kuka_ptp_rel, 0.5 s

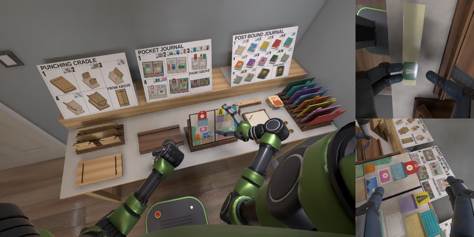R joints 44 -6 113 48 -114 -52, 462 -296 1035, 75 63 -19, 41 -24 88, 126, tips 0 -74 146, 12 73 147, -12 73 147. L joints -47 -6 104 -31 -72 -126, 383 -25 859, 0 0 -100, 100 6 0, 41, tips 0 29 129, 12 -29 131, -12 -29 131. Torso joints 712. Base. Camera 100 -14 1704, 52 -9 -85, -18 -98 0

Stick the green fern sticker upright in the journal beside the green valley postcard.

R: GRIP(125.7)
L: PTP_REL {A1 0.26, A2 0.13, A3 0.25, A4 0.17, A5 -0.19, A6 -0.44}
L: GRIP(40.5)
